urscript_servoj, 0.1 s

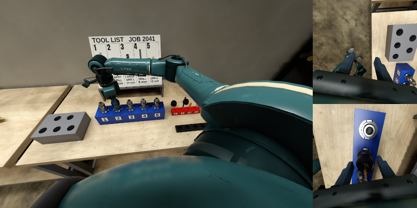R joints 81 27 -81 78 -99 93 -26, 538 -139 941, 0 -1 -100, 97 -24 0, 59. L joints 92 49 -79 92 -88 103 -97, 493 266 1052, 0 0 -100, 64 -77 0, 50. Torso joints 406. Base. Head -40 46. Camera 91 -52 1336, 53 -45 -72, -64 -76 0
servoj([1.4098, 0.4749, -1.4183, 1.3624, -1.7313, 1.6294, -0.4552]) # right
rq_move(117) # right
servoj([1.6079, 0.8635, -1.3760, 1.6127, -1.5382, 1.7929, -1.6884]) # left
rq_move(139) # left
set_torso([0.406])
set_base([0.000, 0.000, 0.0000])
set_head([-0.7005, 0.7984])

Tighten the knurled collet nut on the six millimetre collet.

servoj([1.4099, 0.4747, -1.4182, 1.3599, -1.7314, 1.6293, -0.4572]) # right
rq_move(120) # right
set_base([0.000, 0.000, 0.0003])
set_head([-0.6994, 0.7984])
